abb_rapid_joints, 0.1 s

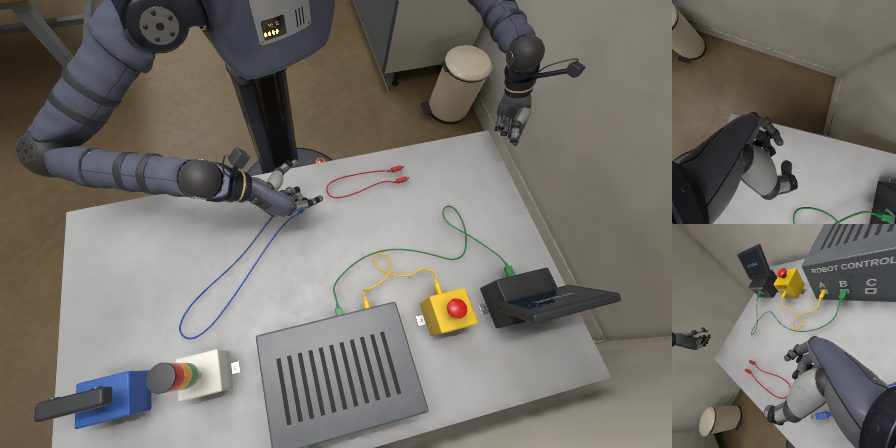R joints 5 63 -24 132 79 -44 69, 374 -114 174, -26 87 -42, 91 8 -40, 53, tips 15 1 124, 15 93 127, 6 44 74, -10 40 67, -21 39 60. L joints 16 66 -22 105 57 -71 145, 538 404 108, 61 -50 -61, 14 -69 71, 14, tips 17 -27 106, 17 -68 108, 6 -44 74, -10 -40 66, -21 -40 59. Torso joints 781. Base. Camera 710 -274 826, -31 23 -92, 55 84 2
T_ROB_R: MoveAbsJ [5.1,62.9,-23.9,132.1,79.0,-44.0,69.2], vmax, fine, tool0;
T_ROB_R: g_MoveTo 52.6;
T_ROB_R: Set_thumb [15.1,1.0,123.8];
T_ROB_R: Set_index [15.1,93.4,126.7];
T_ROB_R: Set_middle [6.1,43.7,74.3];
T_ROB_R: Set_ring [-9.6,39.9,66.6];
T_ROB_R: Set_little [-21.4,39.1,60.1];
T_ROB_L: MoveAbsJ [16.5,65.8,-21.5,104.7,56.6,-70.8,144.9], vmax, fine, tool0;
T_ROB_L: g_MoveTo 14.2;
T_ROB_L: Set_thumb [17.1,-26.6,106.4];
T_ROB_L: Set_index [17.1,-67.8,108.0];
T_ROB_L: Set_middle [5.8,-43.8,73.9];
T_ROB_L: Set_ring [-10.0,-40.4,66.3];
T_ROB_L: Set_little [-21.1,-39.6,59.0];
Set_torso [780.8];
Set_base [0.0,0.0,0.0];

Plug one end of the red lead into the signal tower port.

T_ROB_R: MoveAbsJ [12.3,50.5,-33.1,135.1,52.8,-56.5,84.0], vmax, fine, tool0;
T_ROB_R: g_MoveTo 41.7;
T_ROB_R: Set_thumb [15.6,11.9,112.6];
T_ROB_R: Set_index [15.1,87.4,120.9];
T_ROB_R: Set_middle [6.2,43.3,74.5];
T_ROB_R: Set_ring [-9.9,39.7,67.4];
T_ROB_R: Set_little [-21.2,39.1,60.0];
T_ROB_L: MoveAbsJ [16.3,65.8,-21.5,104.7,56.7,-70.6,144.8], vmax, fine, tool0;
T_ROB_L: g_MoveTo 14.0;
T_ROB_L: Set_thumb [17.1,-26.8,106.4];
T_ROB_L: Set_index [17.2,-67.9,107.7];
T_ROB_L: Set_middle [5.8,-43.5,73.8];
T_ROB_L: Set_ring [-10.0,-40.3,66.6];
T_ROB_L: Set_little [-21.4,-39.6,58.5];
